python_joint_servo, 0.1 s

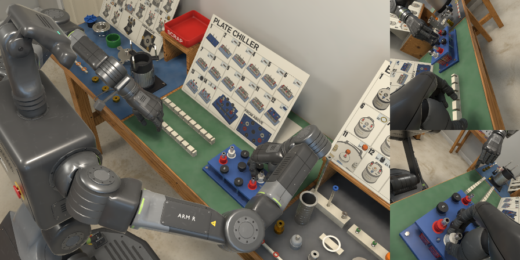R joints 65 41 -47 66 99 -105 -90, 498 -283 78, -4 0 -100, -39 92 2, 11, tips 15 33 125, 24 58 126, 7 61 125, -10 43 56, -22 42 51. L joints 80 50 -88 137 52 -59 23, 351 69 89, 18 7 -98, -39 92 0, 23, tips 15 -20 125, 15 -74 126, 6 -43 74, -10 -40 66, -21 -39 60. Torso joints 249. Base. Camera -105 -747 1103, 41 53 -75, 79 -61 0
right.servo_j([1.138, 0.722, -0.826, 1.155, 1.736, -1.828, -1.563])
right.gripper.move(0.011)
right.move_thumb(0.015, 0.033, 0.125)
right.move_index(0.024, 0.058, 0.126)
right.move_middle(0.007, 0.061, 0.125)
right.move_ring(-0.010, 0.043, 0.056)
right.move_little(-0.022, 0.042, 0.051)
left.servo_j([1.397, 0.865, -1.544, 2.392, 0.914, -1.035, 0.405])
left.gripper.move(0.023)
left.move_thumb(0.015, -0.020, 0.125)
left.move_index(0.015, -0.074, 0.126)
left.move_middle(0.006, -0.043, 0.074)
left.move_ring(-0.010, -0.040, 0.066)
left.move_little(-0.021, -0.039, 0.060)
torso.move(0.249)
base.move(0.000, 0.000, 0.000)

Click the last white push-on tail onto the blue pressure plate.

right.servo_j([1.140, 0.720, -0.826, 1.151, 1.736, -1.831, -1.563])
right.gripper.move(0.000)
right.move_thumb(0.014, 0.032, 0.125)
right.move_little(-0.021, 0.041, 0.051)
left.servo_j([1.396, 0.866, -1.545, 2.393, 0.912, -1.035, 0.406])
left.move_index(0.015, -0.073, 0.126)
